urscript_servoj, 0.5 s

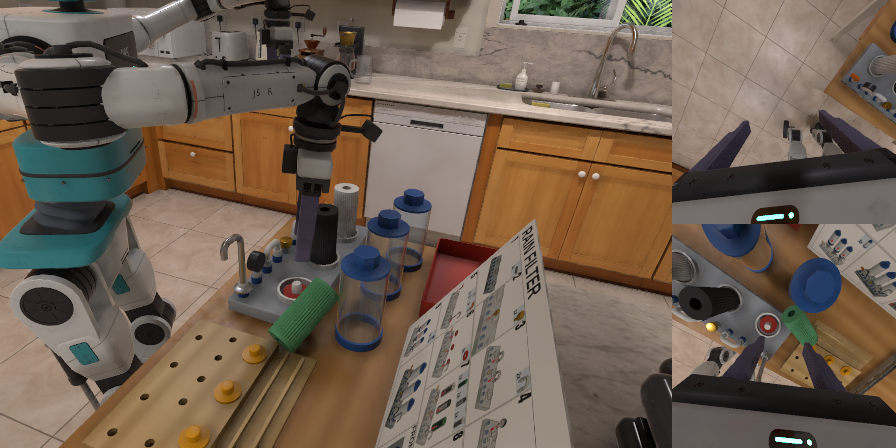R joints 101 57 -99 88 99 -95 35, 478 -351 175, -9 1 -100, -7 -100 -1, 71. L joints 119 48 -101 96 -70 99 -120, 460 252 295, 0 0 -100, 21 -98 0, 128. Torso joints 392. Base. Camera 422 -960 536, 16 87 -47, 99 -15 5
servoj([1.7606, 0.9905, -1.7283, 1.5334, 1.7311, -1.6500, 0.6024]) # right
rq_move(113) # right
servoj([2.0725, 0.8394, -1.7554, 1.6745, -1.2217, 1.7225, -2.0997]) # left
rq_move(0) # left
set_torso([0.392])
set_base([0.000, 0.000, 0.0000])

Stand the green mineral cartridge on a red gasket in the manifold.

servoj([1.7680, 0.9723, -1.7084, 1.4384, 1.7017, -1.7466, 0.1565]) # right
servoj([2.0713, 0.8396, -1.7558, 1.6753, -1.2222, 1.7221, -2.0995]) # left
set_base([0.000, 0.000, -0.0003])
